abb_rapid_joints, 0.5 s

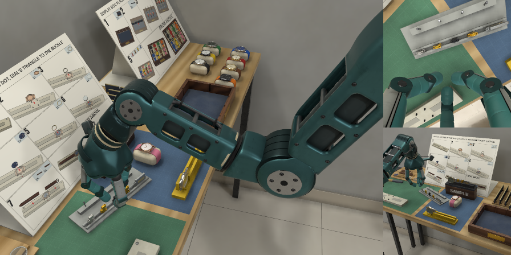R joints -8 15 97 13 -75 161, 517 86 91, 0 -1 -100, -88 -47 1, 15, tips 0 -16 153, 14 8 152, -14 8 152. Torso joints 779. Base. Camera 166 464 665, 33 -71 -63, -91 -43 0
MoveAbsJ [-8.3,15.5,97.2,12.7,-75.0,161.3], vmax, fine, tool0;
g_MoveTo 15.1;
Set_thumb [0.0,-16.1,152.7];
Set_index [13.6,7.9,152.5];
Set_middle [-13.6,7.9,152.5];
Set_torso [779.0];
Set_base [0.0,0.0,0.0];

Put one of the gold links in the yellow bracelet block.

MoveAbsJ [-6.2,21.1,80.7,15.1,-64.6,156.5], vmax, fine, tool0;
g_MoveTo 15.4;
Set_thumb [0.0,-16.0,152.6];
Set_index [14.1,7.7,152.6];
Set_middle [-14.1,7.7,152.6];
